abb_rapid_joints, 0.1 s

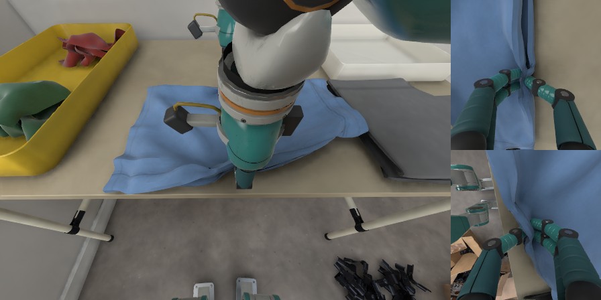R joints 62 30 -73 119 51 -95 96, 311 -24 19, 13 0 -99, 99 0 13, 0, tips 0 -3 145, 12 14 146, -12 14 147. L joints 95 7 -109 33 -58 71 40, 535 -14 19, -11 -1 -99, 99 1 -11, 2, tips 0 6 142, 12 -13 146, -12 -14 146. Torso joints 482. Base. Head 0 54. Camera 180 0 247, 58 0 -81, 0 -100 0
T_ROB_R: MoveAbsJ [62.0,29.9,-73.2,118.6,51.5,-95.5,95.9], vmax, fine, tool0;
T_ROB_R: g_MoveTo 0.0;
T_ROB_R: Set_thumb [0.0,-2.8,144.6];
T_ROB_R: Set_index [11.5,14.1,146.2];
T_ROB_R: Set_middle [-11.5,13.6,146.9];
T_ROB_L: MoveAbsJ [94.8,6.7,-108.8,33.2,-58.4,70.7,39.6], vmax, fine, tool0;
T_ROB_L: g_MoveTo 1.9;
T_ROB_L: Set_thumb [0.0,5.6,142.1];
T_ROB_L: Set_index [11.5,-12.8,145.7];
T_ROB_L: Set_middle [-11.5,-14.0,145.9];
Set_torso [482.0];
Set_base [0.0,0.0,0.0];
Set_head [-0.1,54.3];

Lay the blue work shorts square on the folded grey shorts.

T_ROB_R: MoveAbsJ [62.4,30.1,-72.2,118.7,53.5,-96.0,95.6], vmax, fine, tool0;
T_ROB_R: g_MoveTo 0.5;
T_ROB_R: Set_thumb [0.0,23.1,126.6];
T_ROB_R: Set_index [11.5,-8.8,135.0];
T_ROB_R: Set_middle [-11.5,-12.4,134.4];
T_ROB_L: MoveAbsJ [96.6,8.8,-109.3,38.4,-59.2,68.7,42.6], vmax, fine, tool0;
T_ROB_L: g_MoveTo 0.0;
T_ROB_L: Set_thumb [0.0,-15.3,129.1];
T_ROB_L: Set_index [11.5,8.9,135.6];
T_ROB_L: Set_middle [-11.5,7.8,136.1];
Set_base [-0.1,0.0,0.0];
